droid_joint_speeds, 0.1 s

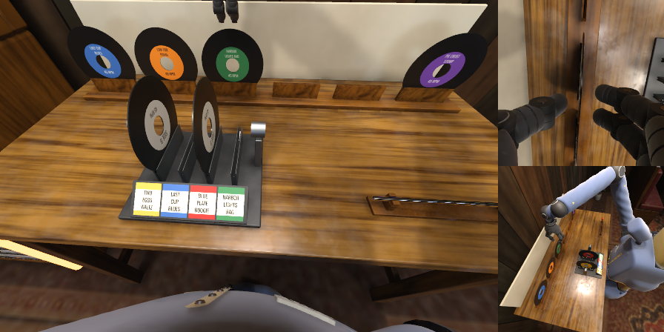R joints 152 0 -125 89 -58 62 -7, 683 135 1013, 1 0 -100, -100 -7 -1, 29, tips 0 -27 176, 15 25 178, -15 25 178. Torso joints 305. Base. Head 8 50. Camera 130 10 1116, 63 9 -77, 14 -99 0

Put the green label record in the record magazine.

[-0.05, 0.02, 0.03, 0.05, 0.01, -0.07, 0.04, 0.82, 0.000, 0.000, 0.000, 0.000, -0.016, -0.005, 0.000, -0.011, -0.004, 0.000, 0.000, 0.000, 0.00, 0.00, 0.00]
